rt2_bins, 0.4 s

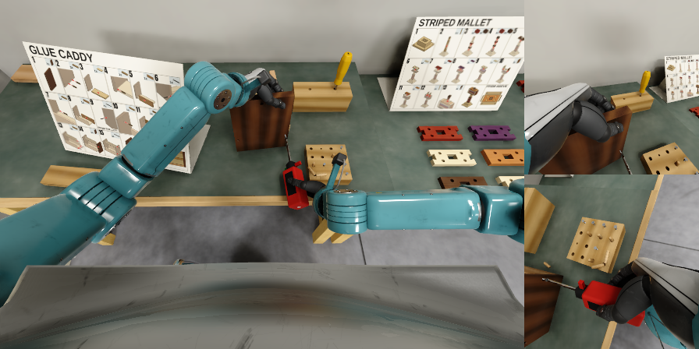R 376 -96 859, 58 64 -50, 8 -65 -75, 36, tips 15 20 124, 20 70 125, 4 71 125. L 543 -47 989, 1 -67 -74, -100 -4 2, 11, tips 17 -35 124, 21 -62 125, 4 -61 125. Base. Head 0 62. Camera 110 0 1408, 47 0 -88, 0 -100 0

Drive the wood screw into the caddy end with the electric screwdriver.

0 128 128 129 101 124 127 200 128 128 128 128 128 128 128 128 128 128 128 128 128 128 128 255 128 128 128 128 128 128 128 128 128 128 128 128 128 128
